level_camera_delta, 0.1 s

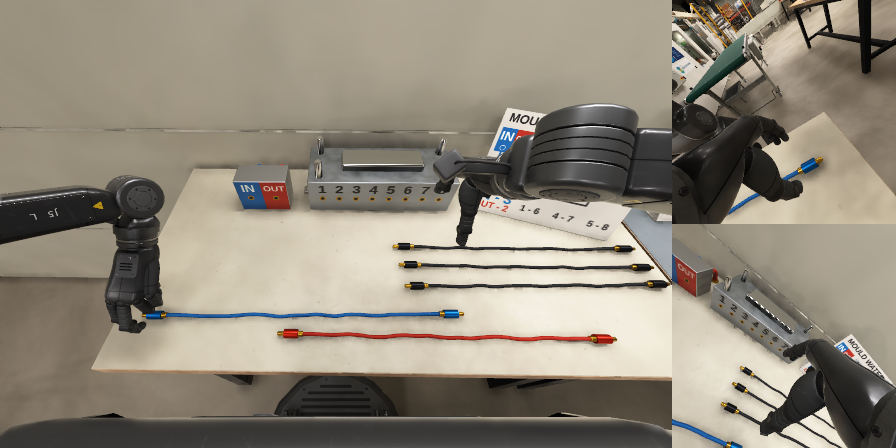R 200 347 296, 0 100 0, -1 0 100, 96, tips 15 -12 123, 23 104 125, 6 106 125, -10 40 67, -22 39 60. L -378 513 195, -11 99 -7, 0 7 100, 64, tips 15 -6 124, 24 -83 126, 6 -87 125, -10 -40 66, -21 -39 59. Base. Head 0 52. Camera 590, 0 79 61, 100 0 0

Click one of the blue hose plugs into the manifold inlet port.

R500500500t500500500i500502500m499500501r500500500l500500500 L501504500500500500478t500487500i500512500m500512500r500500500l499500501 B500500500
